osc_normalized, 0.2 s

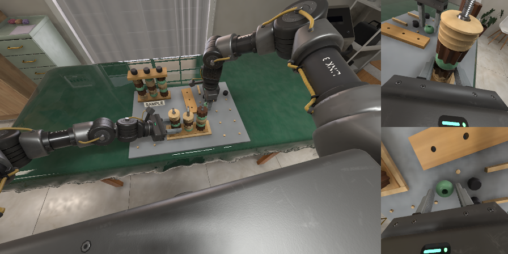R 585 -225 42, 1 0 -100, 100 -9 1, 52. L 471 -39 68, 15 -90 -41, -99 -17 0, 45. Camera 117 -16 602, 52 -13 -84, -24 -97 0

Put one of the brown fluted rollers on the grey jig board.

[-0.014, -0.012, 0.135, 0.043, 0.001, -0.007, -0.03, 0.000, 0.000, 0.000, 0.000, 0.000, 0.000, 0.37]
